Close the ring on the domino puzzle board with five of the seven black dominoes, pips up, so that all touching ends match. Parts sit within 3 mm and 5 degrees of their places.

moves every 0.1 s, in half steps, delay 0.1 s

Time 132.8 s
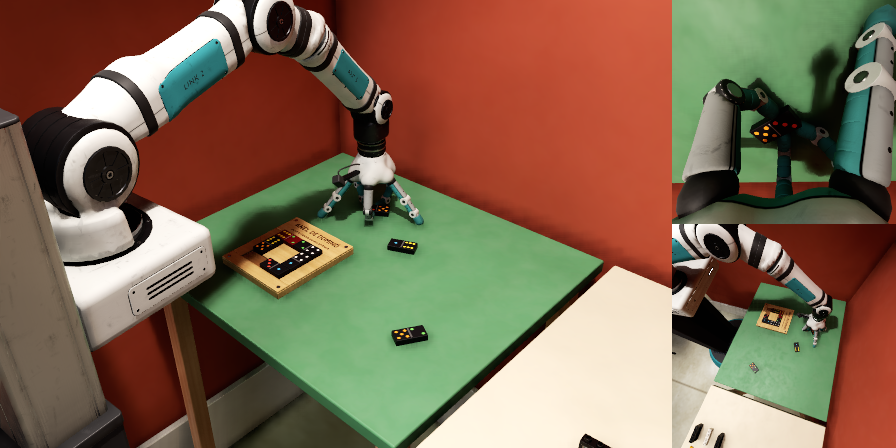C533 R514695570500600500518500598029t500478632i606465635m513518632r487518632l394465635e468568505

Ri503499497l498499498
Ri504499497
Rl498500499
Ri501500499
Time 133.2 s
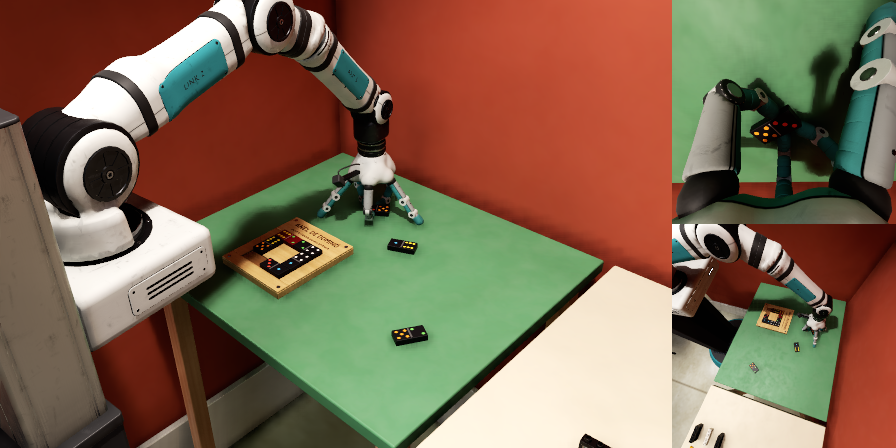C533 R514695570500600500518500598029t500478632i609465633m513518632r487518632l394465635e468568505

Rl498500499
Ri499501501l498500498
Rl497500498
hold
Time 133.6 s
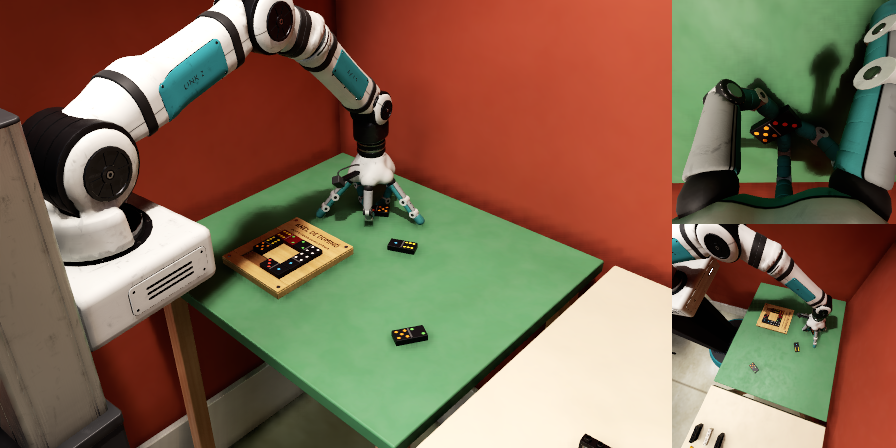C533 R514695570501600500518500598029t500478632i610465632m513518632r487518632l392465634e468568505

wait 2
R502496496
R502494496
R502488496i498500501l499499499
R499482497
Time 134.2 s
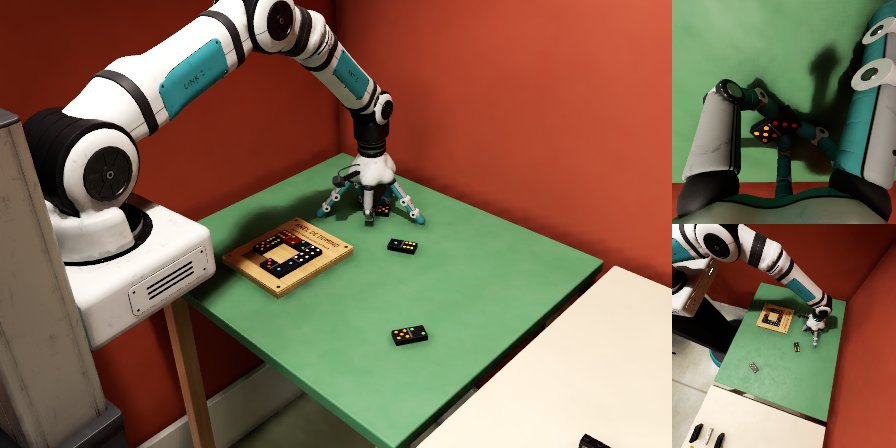C533 R514695570500600500518500598029t500478632i609465633m513518632r487518632l391465633e468568504

R496478494500496500500i499500501
R493476491500490500500i499500501l499499499
R493474491500482500500
R489474489500476500500i500499500
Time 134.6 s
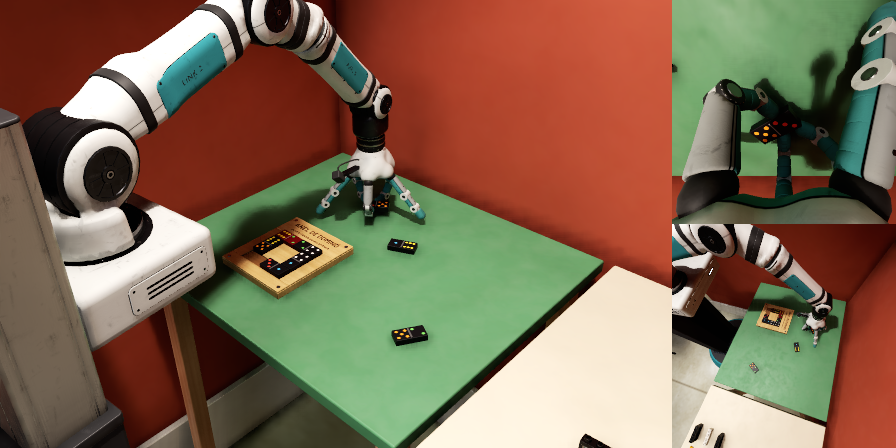C533 R514691569501600500515499599029t500478632i608465634m513518632r487518632l390465632e467564503

R485474485500470500500
R480476481500466500500
R476478479500464500500
R472480478499464502500
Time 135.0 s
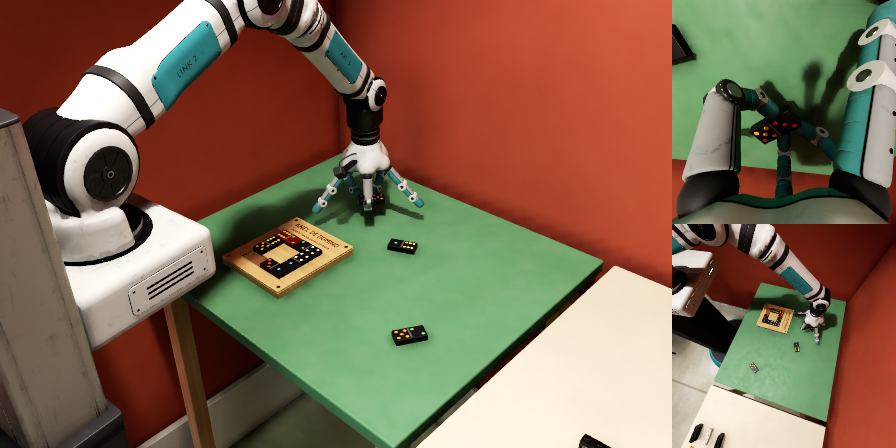C533 R510686566501600501493499600029t500478632i608464633m513518632r487518632l390464632e465557502

R468482474499464502500
R467484469500464500500
R464486466500462500500
R462488465500462500500
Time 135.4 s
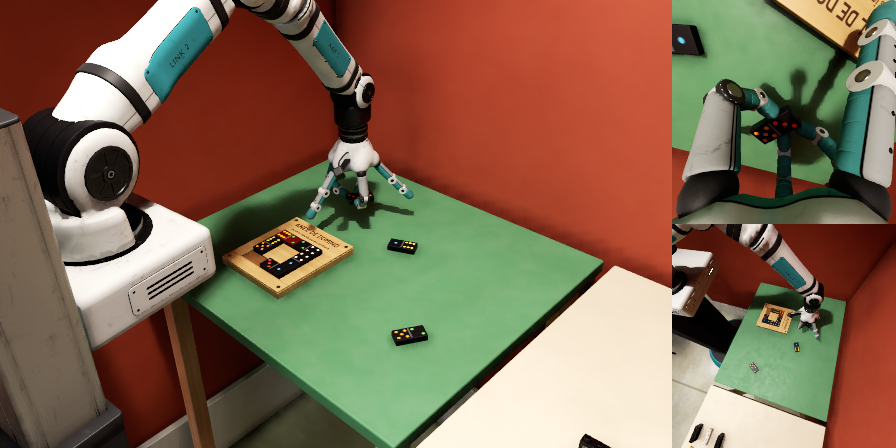C533 R504682561500600501466499594029t500478632i608464633m513518632r487518632l390464632e462549499

R462490465500464500500
R461488463500464500500
R459490462499464502500
R458492461499464502500
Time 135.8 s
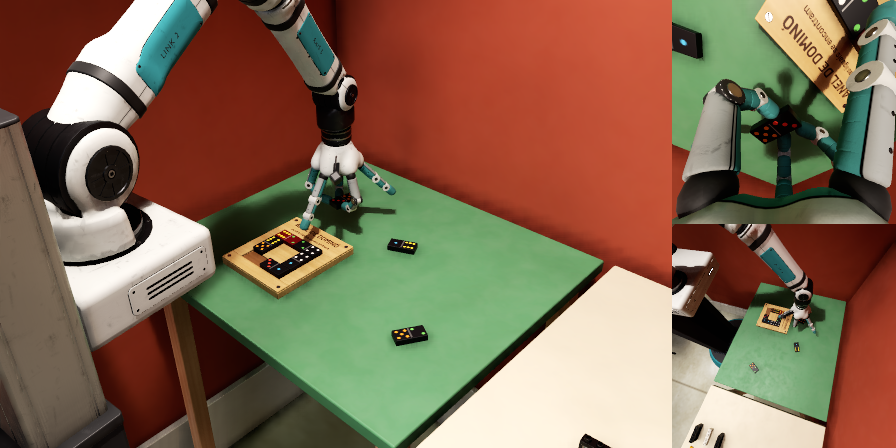C533 R495680554500600501440500580028t500478632i608464633m513518632r487518632l390464632e458541496

R455494462500462500500
R454494464500462500500
R454496464500464500500
R455496462499464502500
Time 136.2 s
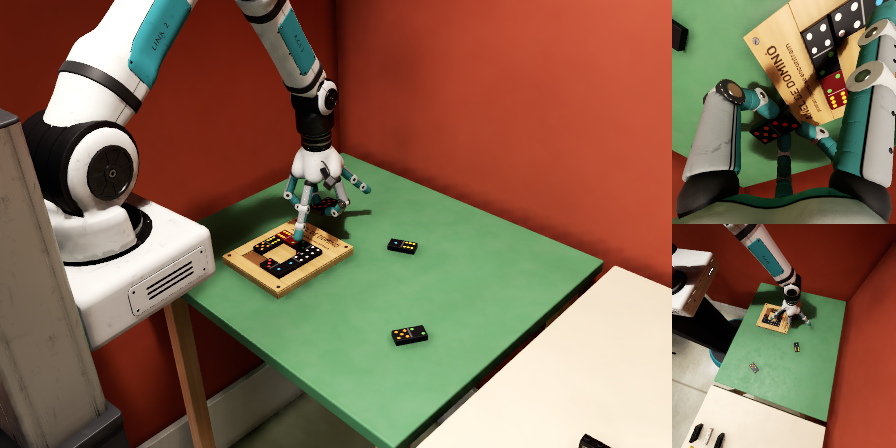C533 R486679546500600501420499560028t500478632i608464633m513518632r487518632l390464632e454535493

R458498461499464502500
R460500460500464500500
R461502463500462500500
R461504464500462500500
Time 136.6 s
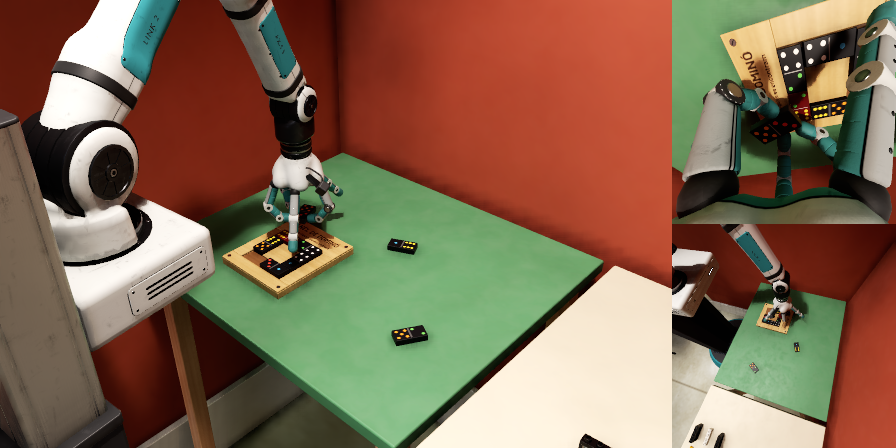C533 R476679538500600500407499536028t500478632i608464633m513518632r487518632l390464632e450530490

R461506464500464500500
R460506466500464500500
R462506465500464500500
R466506467499462502500
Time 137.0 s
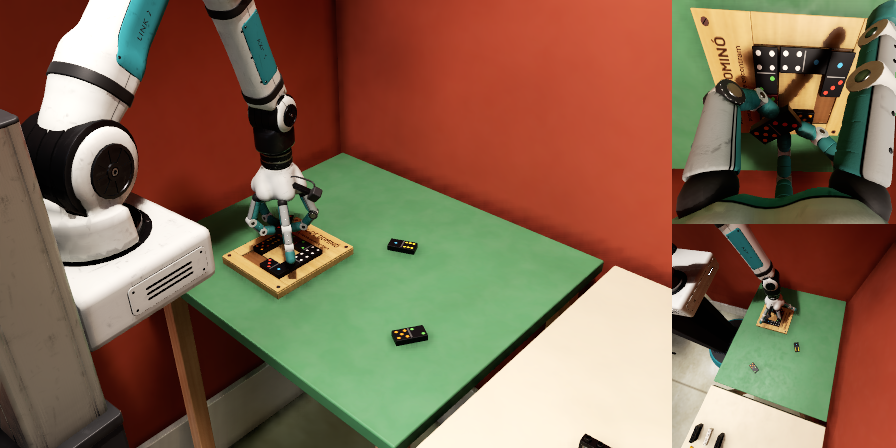C533 R467680531500600500400500508028t500478632i608464633m513518632r487518632l390464632e446527489

R471504471499462502500
R474504474500464500500
R477506478500464500500
R481508479500464500500
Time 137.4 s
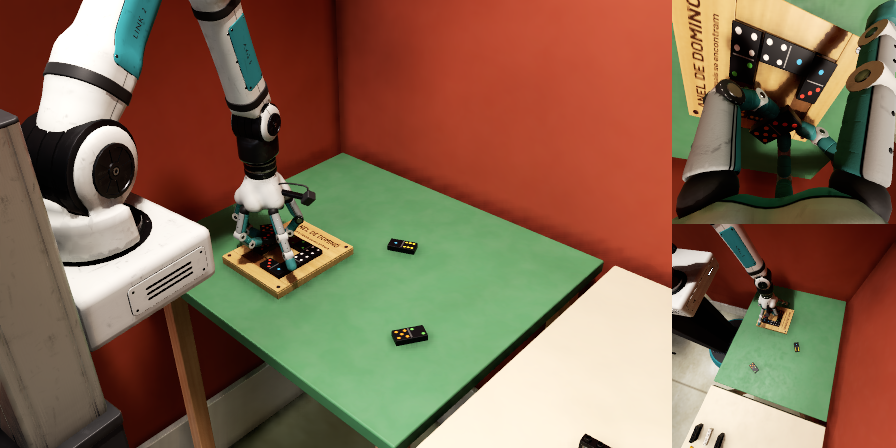C533 R461682524499600500402499480028t500478632i608464633m513518632r487518632l390464632e444525488

R485510483502464501500
R489512489502462501500
R492512493500464500500
R492510493500466500500
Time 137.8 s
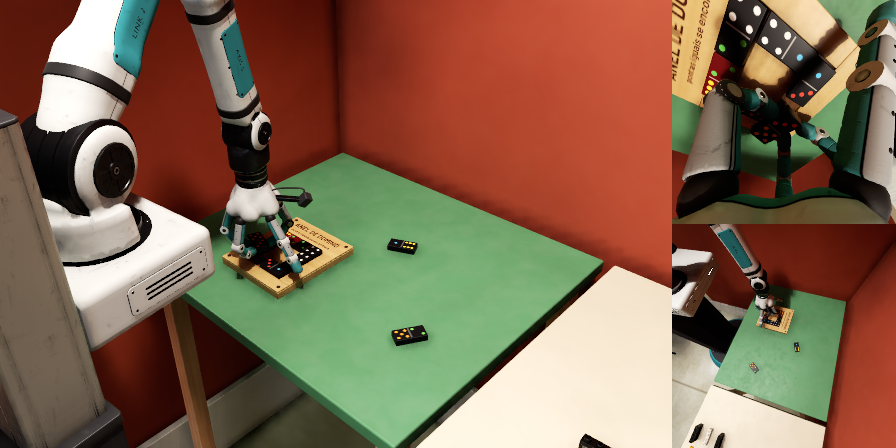C533 R457685521499600500412500453028t500478632i608464633m513518632r487518632l390464632e443526489

R496506494500468500500
R498504495500474500500
R499502497500482500500
R499502497500488500500
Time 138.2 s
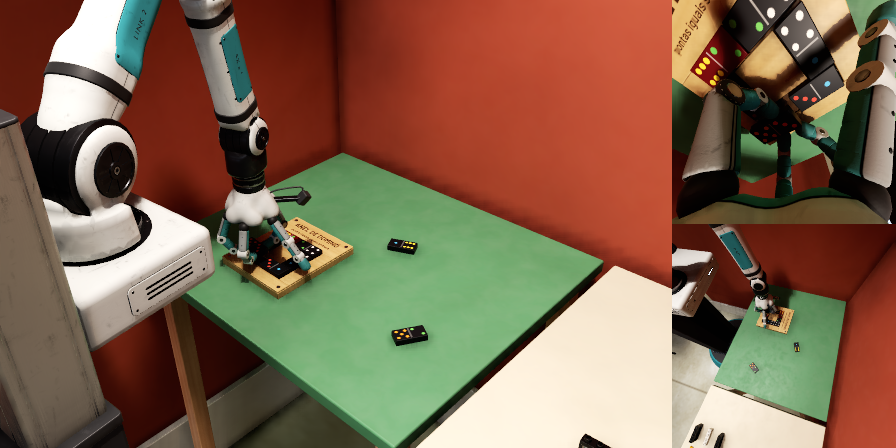C533 R456686521499600500425499433028t500478632i608464633m513518632r487518632l390464632e443527491

hold
hold
hold
R502498496502498501500
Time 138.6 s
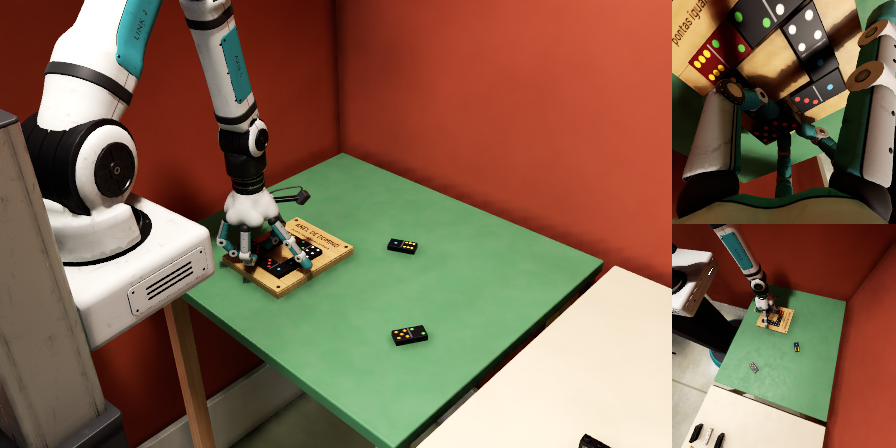C533 R456687520499600499429499429028t500478632i608464633m513518632r487518632l390464632e443528491

R502500496
R503504497500498500500
R503506497500496500500
R502508496
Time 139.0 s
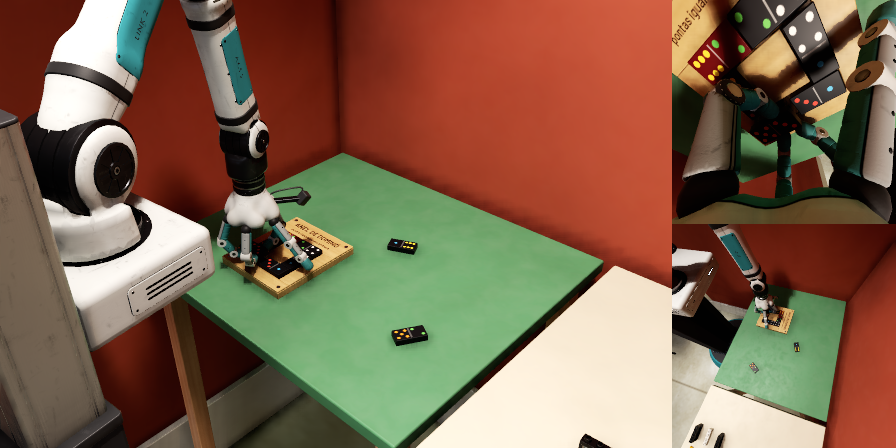C533 R456688520499600500430499428028t500478632i608464633m513518632r487518632l390464632e444528491

R500508496
R499506497
R499504497
hold
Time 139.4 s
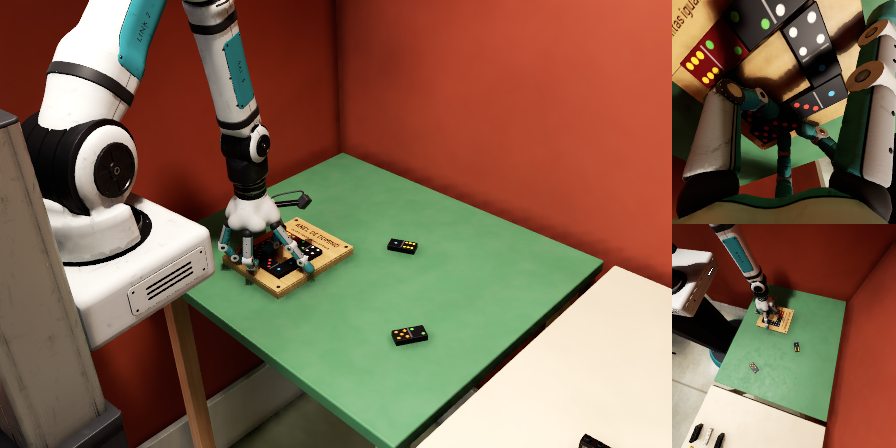C533 R456690520499600500431499428028t500478632i608464633m513518632r487518632l390464632e444529492

hold
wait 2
R503500499500502500500
R504500500
R503500499500502500500
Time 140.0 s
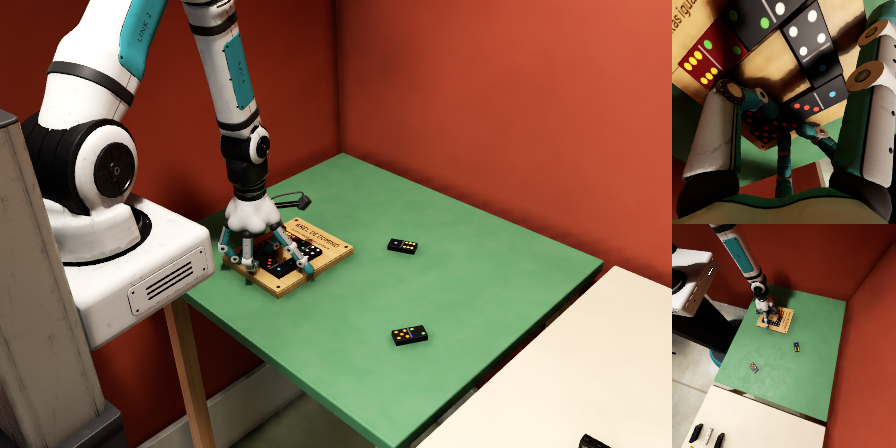C533 R456690520499600500431499428028t500478632i608464633m513518632r487518632l390464632e445530493

R500500500
R500500500
hold
R502498496
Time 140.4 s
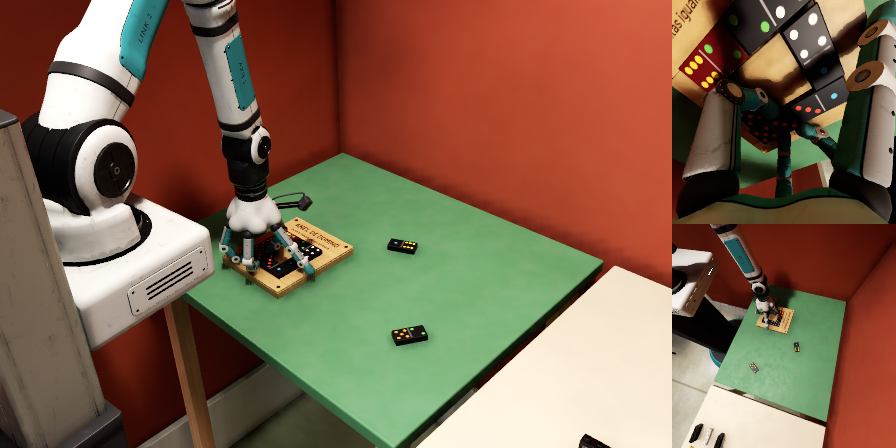C533 R457690520499600500430499429028t500478632i608464633m513518632r487518632l390464632e445530493

hold
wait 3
R502498496
R502498494500502500500
hold
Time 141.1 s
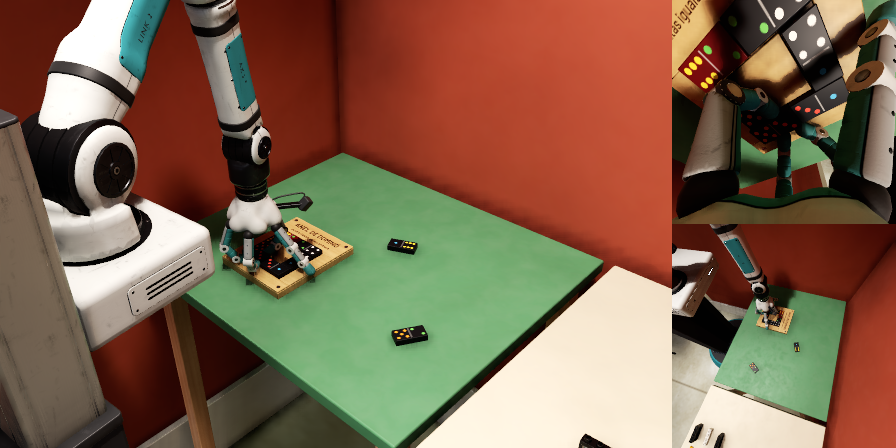C533 R457690520499600500430499428028t500478632i608464633m513518632r487518632l390464632e445530493

hold
R499496497
hold
hold
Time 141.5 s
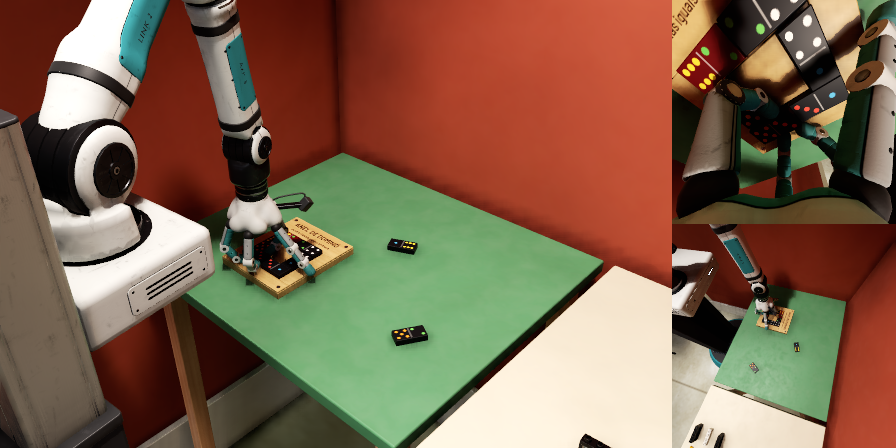C533 R457690520499600500429499429028t500478632i608464633m513518632r487518632l390464632e445530493

hold
hold
R499500497
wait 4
R499500497
R501502498
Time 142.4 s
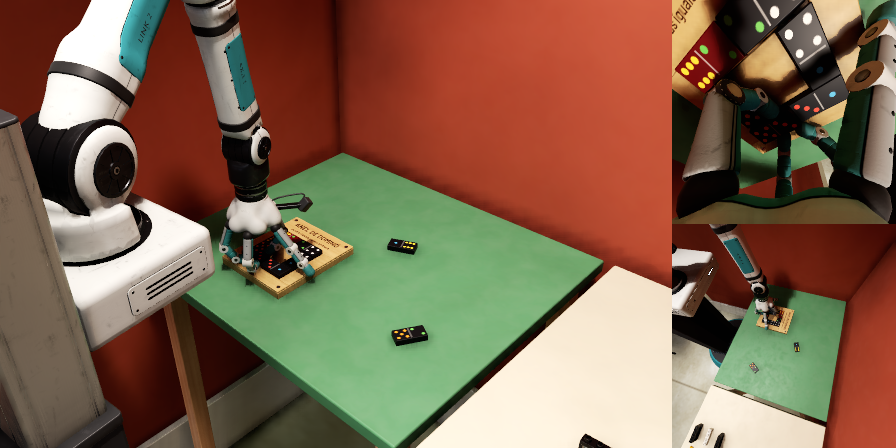C533 R457690520499600500429499429028t500478632i608464633m513518632r487518632l390464632e445530493

hold
R501498498i502500498
Rr501498499
hold
Ri502500499
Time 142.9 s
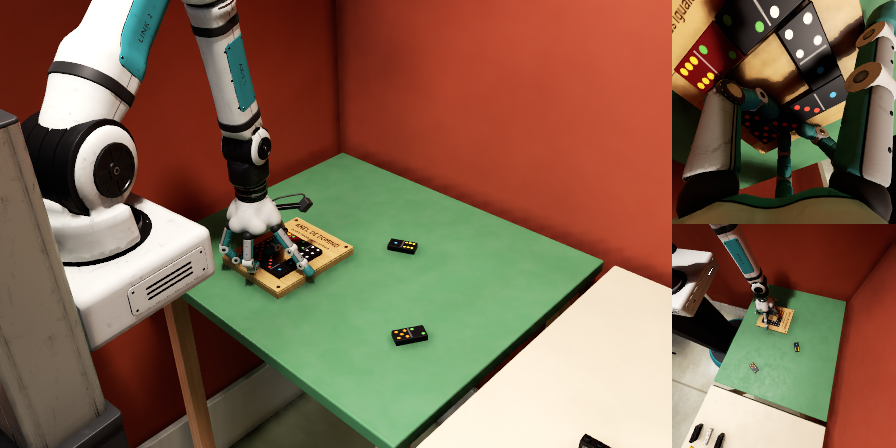C533 R457691520499600500429499429028t500478632i608464634m513518632r487518632l390464632e445530493

hold
hold
hold
hold
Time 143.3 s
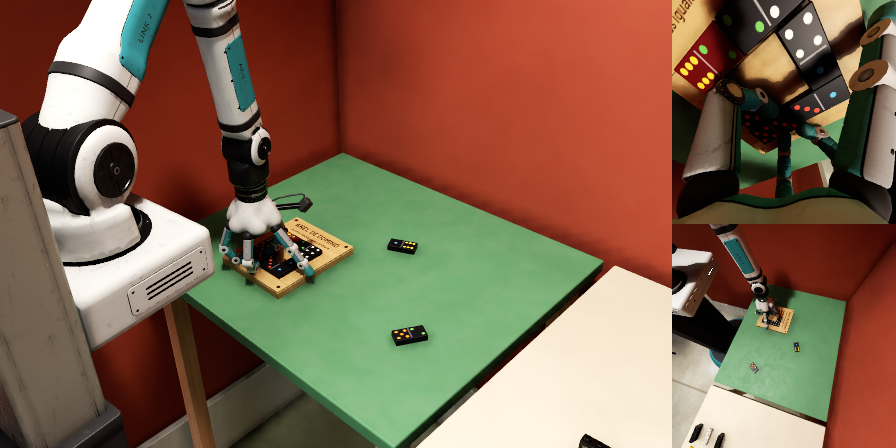C533 R457691520499600500429499429028t500478632i609465633m513518632r487518632l390464632e445530493

hold
hold
hold
R500498500
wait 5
R501498498
hold
hold
R501498498
hold
hold
Rt500502499m499498499r501499499
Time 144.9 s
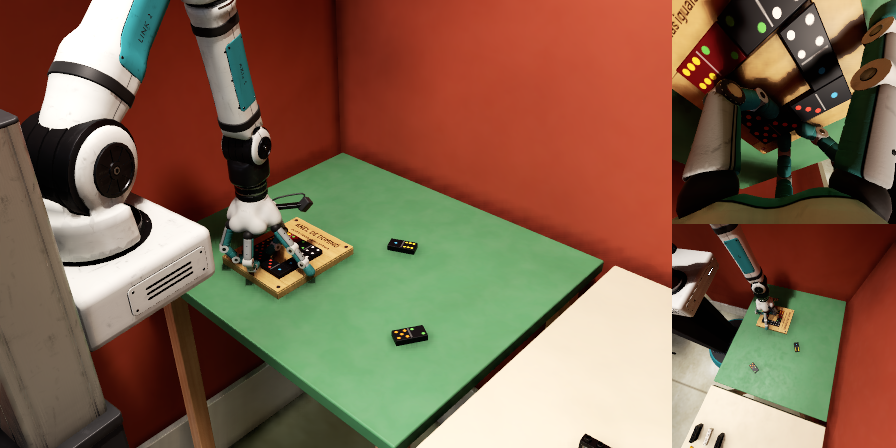C533 R457691520499600500429499429028t500478632i609465633m513518632r487518632l390464632e445530493

R500498500t500501500m500499500r500499500
Rt500499500m500501500r499500500
Rm501501500r499501500
Rt500499500
Rt500499500m501501500r499502500
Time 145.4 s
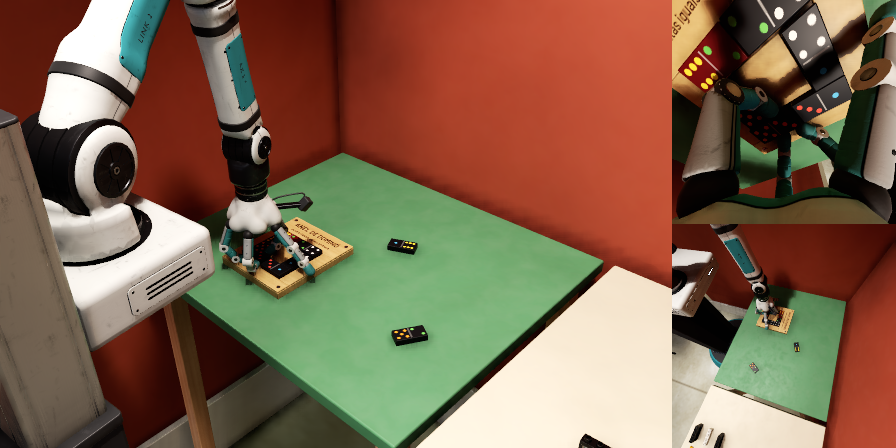C533 R457691520499600500429499429031t500476632i609465633m513519632r487519633l390464632e445530493

Rt500498500m501501500
Rr499501500
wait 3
R502498496
R502496496
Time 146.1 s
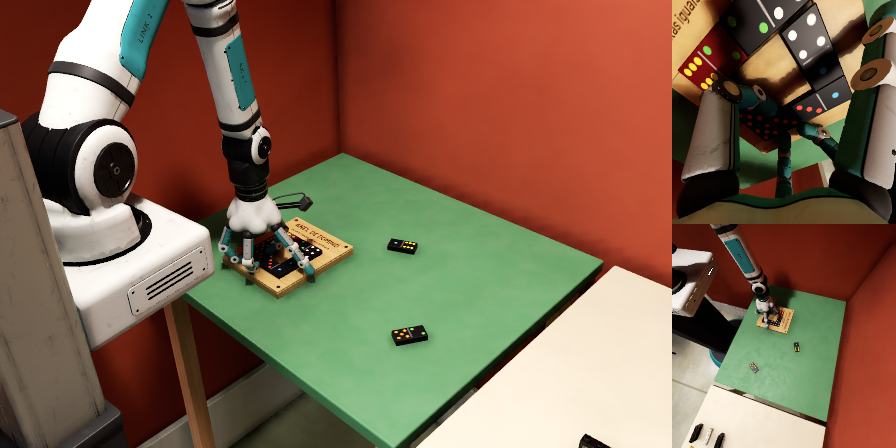C533 R457691520499600500429499429034t500474632i609465633m514520632r486520633l390464632e445530493

Ri501500499m501501500r499501500l499500499
R498494499i502499498
R500488500i503499497l498499498
R501484498l497499497
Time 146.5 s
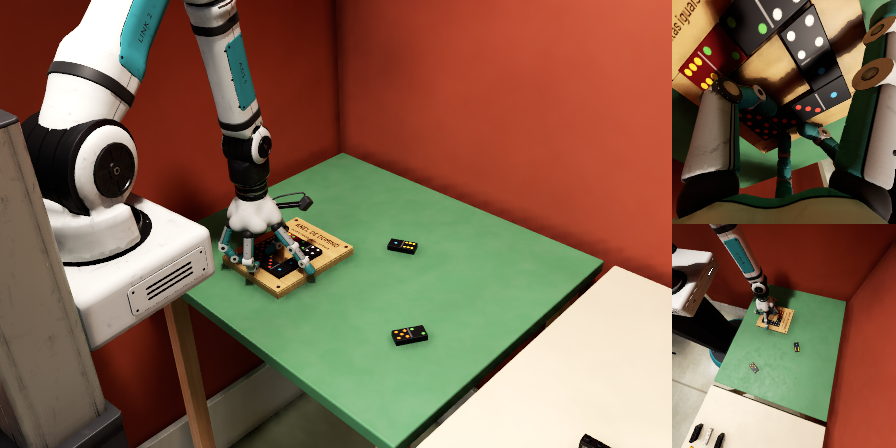C533 R457690520499600500429499429035t500474632i610464632m515521632r485521633l390464632e445530493

R501482498
R501480498
R501480498i501500499
R501484498l497499497
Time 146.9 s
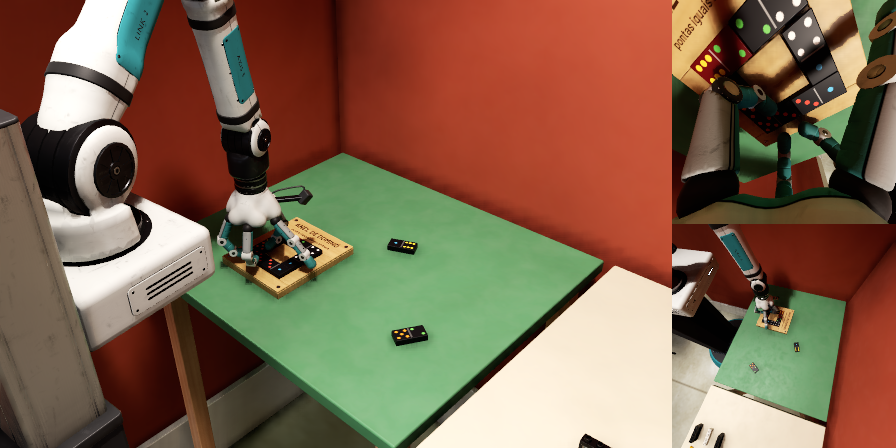C533 R457686521499600500429499429036t500474632i612464630m515521632r485521633l389464631e444527490

hold
hold
hold
R501492498
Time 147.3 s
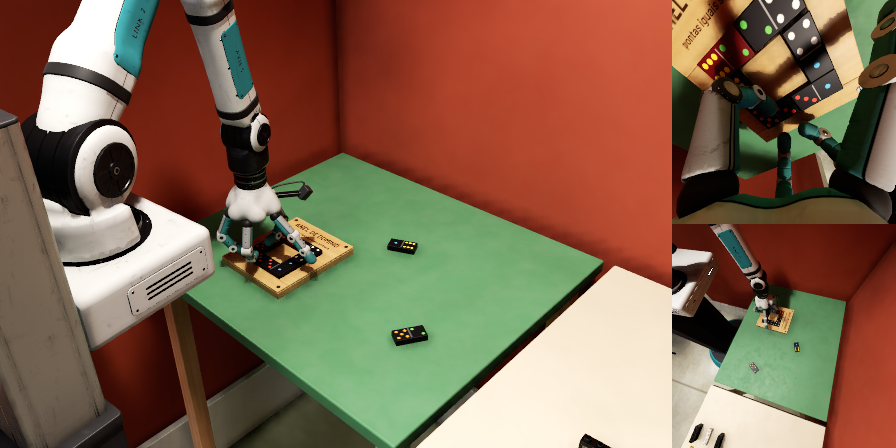C533 R457685521499600500429499429036t500474632i613464629m515521632r485521633l388464630e443526489

R501482498
R500472496
R500468496
R504464495500502500500
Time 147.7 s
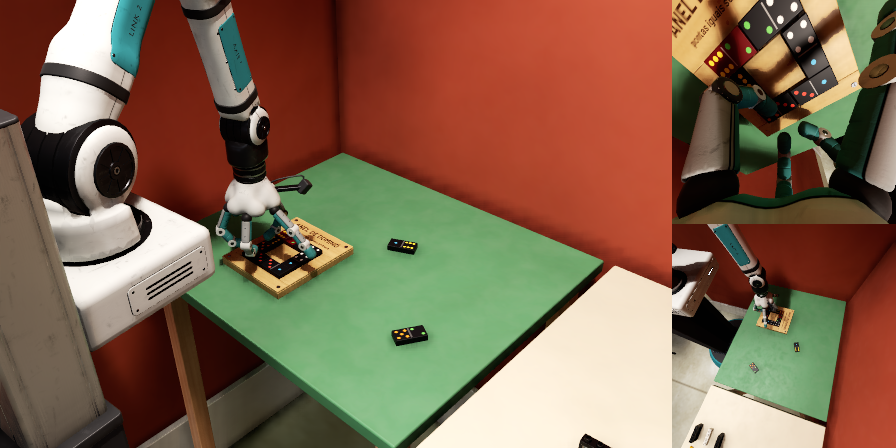C533 R457680520499600500429499429036t500474632i613464629m515521632r485521633l388464630e442524487

R509462495500504500500
R507466492500504500500
R505472493500504500500
R502484494
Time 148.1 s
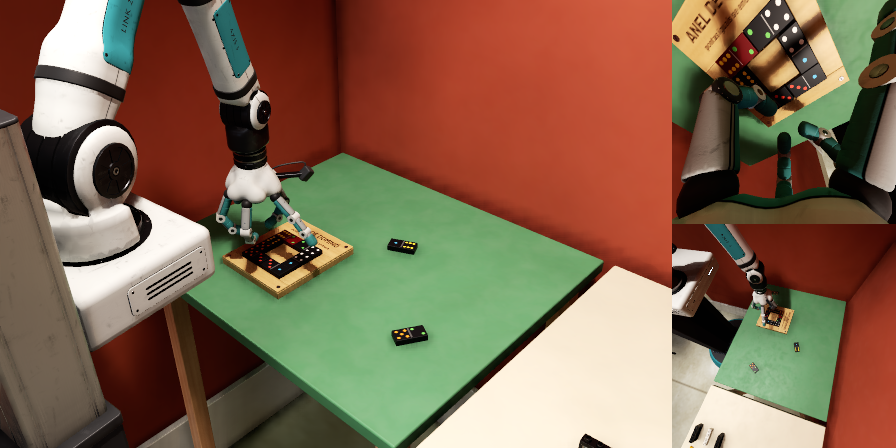C533 R458673520499600500428499431036t500474632i613464629m515521632r485521633l388464630e440519481

hold
hold
R507488492500504500500t500498500m502502500r499501500
R514478486500508500500t500495500m504504500r497504500
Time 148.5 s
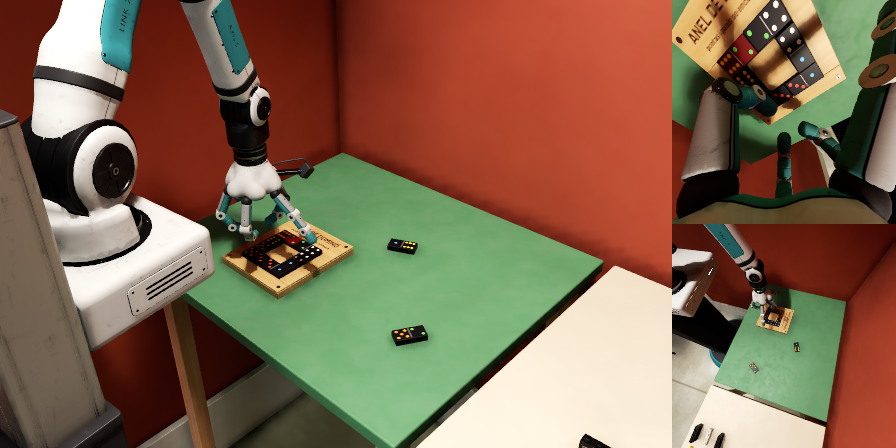C533 R459672519499600500427499432036t500474632i613464629m515521632r485521633l388464630e440518479

R519472480500514500500t500491504m505507504r495507504
R524468473500518500500t500491507m506509508r493509508
R531466467500520500500t500489511m507510511r493509510
R537464463500522500500t500489511m507510511r494508510
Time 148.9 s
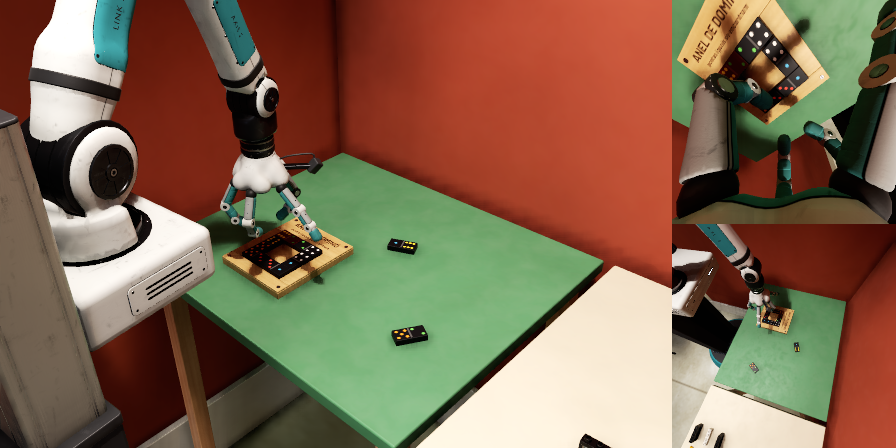C533 R463665515499600500420499440055t500465637i613464629m521529638r479529638l388464630e439514473

R540466460500522500500t500488508m507509507r493509507
R541470458500522500500t500489503m506509503r493510504
R543474459500522500500t500489501m506509501r493510502
R543476459498522499500t500489500m507509500r493510500
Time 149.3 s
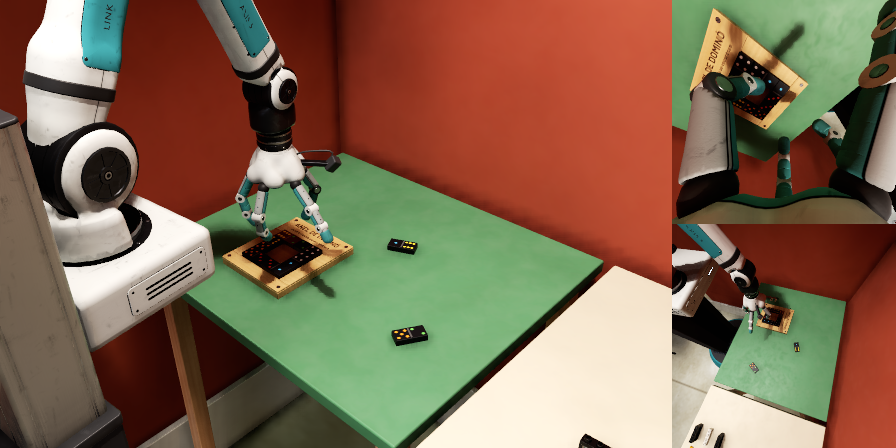C533 R472659507499600501411499455082t500451647i613464629m529540646r471540647l388464630e440510463

R540478460498522499500t500488500m507510500r493510500
R536480461500518500500t500488500m508510500r493510500
R531484467500514500500t500488500m507510500r493510500
R526488474499510497500t500488500m507510500r493510500
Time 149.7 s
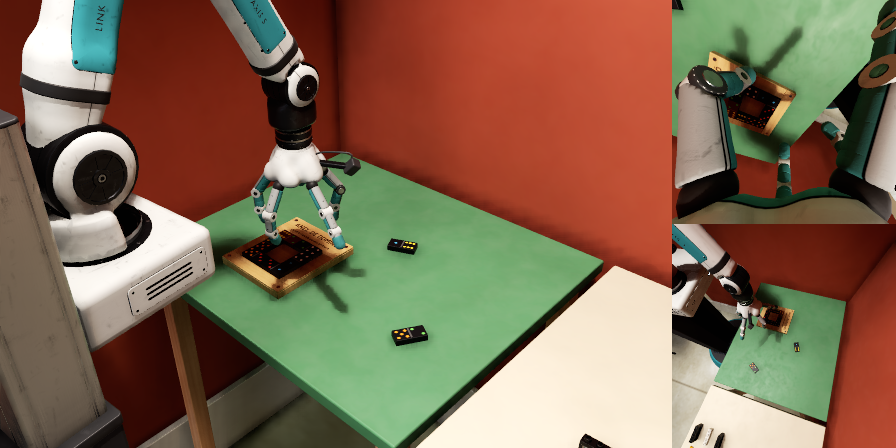C533 R481654498499600501405499469111t500436647i613464629m537551647r463551647l388464630e440509457

R518492482498506499500t500489500m507510500r493510500
R512496487500504500500t500489500m507510500r493510500
Rt500489500m507510500r493510500
Rt500489500m507509500r493509500
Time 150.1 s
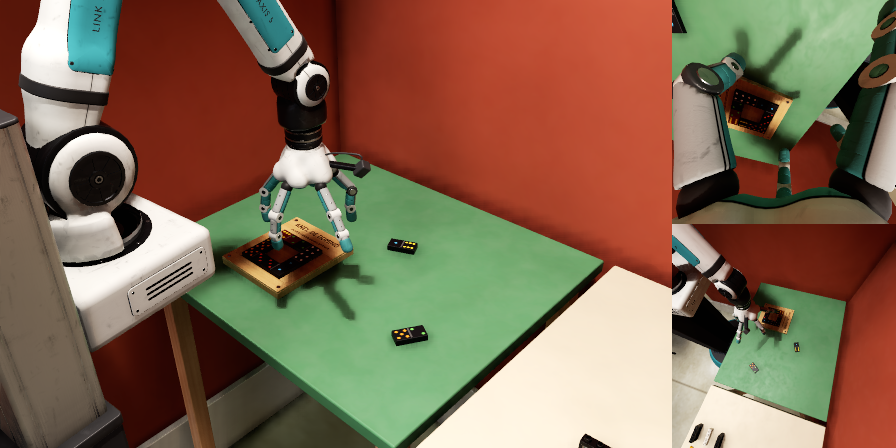C533 R484653495499600500404499474139t500422647i613464629m545563647r455563647l388464630e440508455

Rt500492500m506508499r494508499
R501498498t500494500m504505500
Rt500496500
Rr499501500
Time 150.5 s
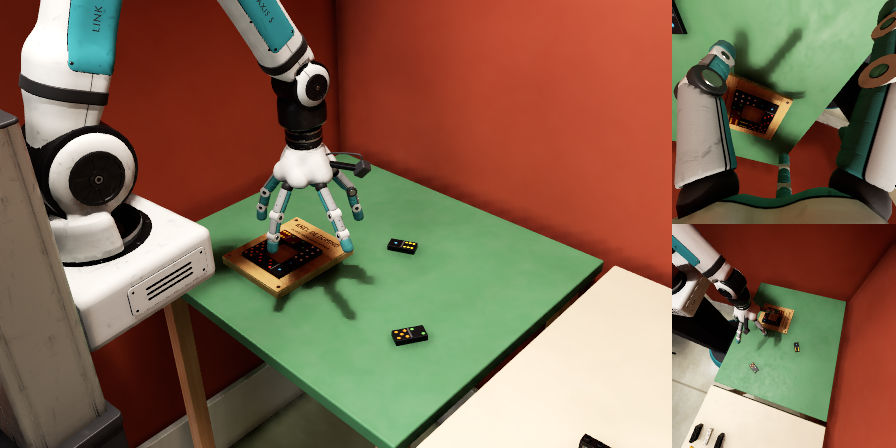C533 R484653495499600500404499473158t500412647i613464629m553573646r448572646l388464630e440508455

hold
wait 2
R499500497500502500500
hold
R499498497500500500500
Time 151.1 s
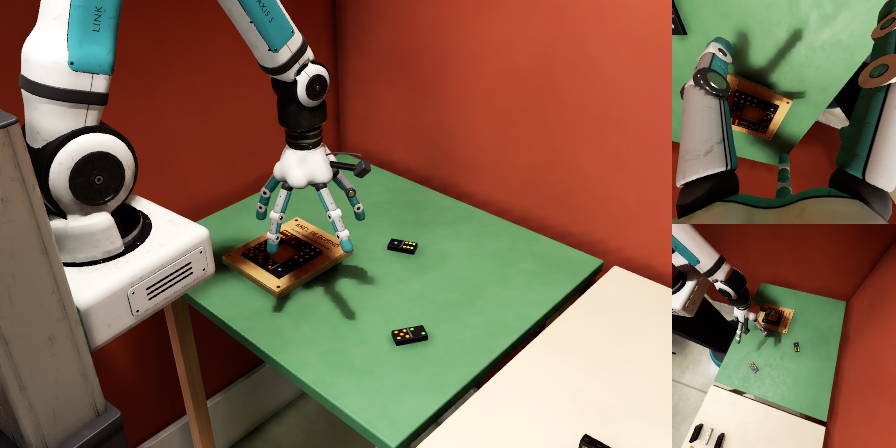C533 R484653495499600500403499474158t500410647i613464629m553573647r447573646l388464630e440508455

R501498498
hold
hold
hold
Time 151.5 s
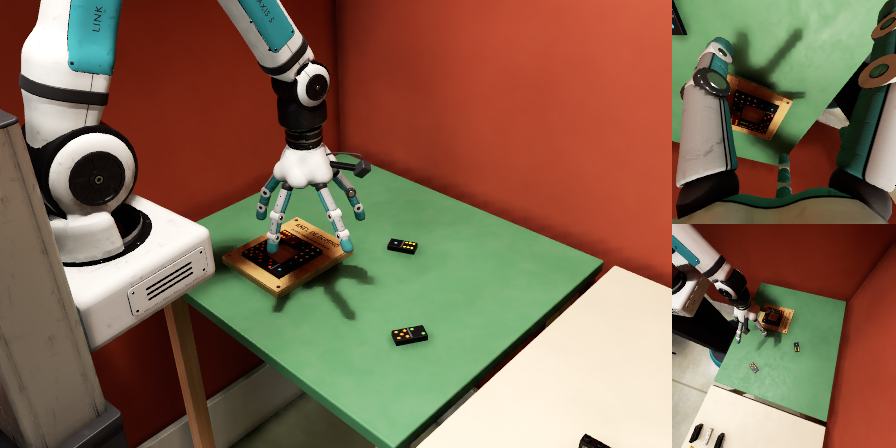C533 R484653495499600500403499474158t500410647i613464629m553573647r447573646l388464630e440508455

hold
hold
hold
hold
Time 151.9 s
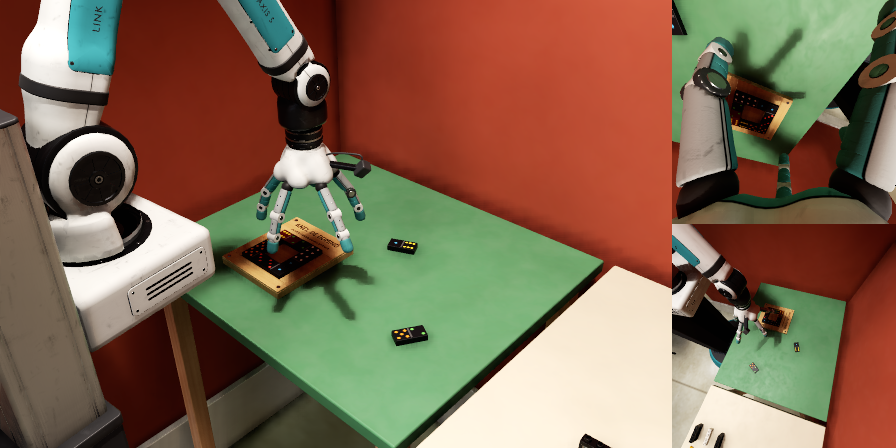C533 R484653495499600500403499474158t500410647i613464629m553573647r447573646l388464630e440508455

done
